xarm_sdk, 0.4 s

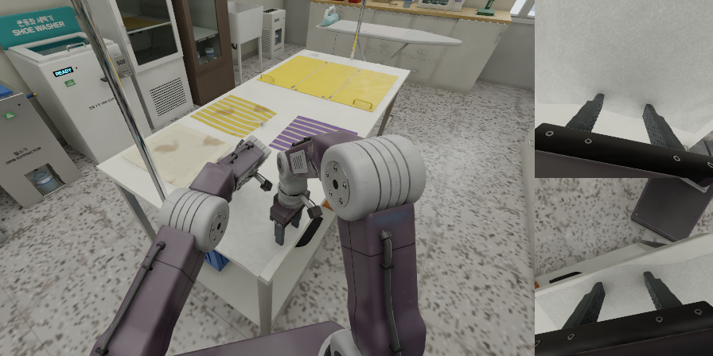R 411 -152 863, 0 0 -100, -63 77 0, 65. L 595 1 867, 37 30 -88, -64 77 0, 65. Camera 21 -17 1474, 71 -14 -69, -19 -98 0
right.set_servo_cartesian([410.7, -152.2, 863.3, -180.0, 0.2, -140.8])
right.set_gripper_position(502)
left.set_servo_cartesian([594.8, 1.5, 867.5, -179.8, 28.2, -140.5])
left.set_gripper_position(502)

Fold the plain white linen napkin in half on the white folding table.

right.set_servo_cartesian([409.3, -153.1, 859.6, -180.0, 0.2, -140.4])
right.set_gripper_position(425)
left.set_servo_cartesian([594.0, 1.0, 863.7, -179.9, 28.2, -140.5])
left.set_gripper_position(425)
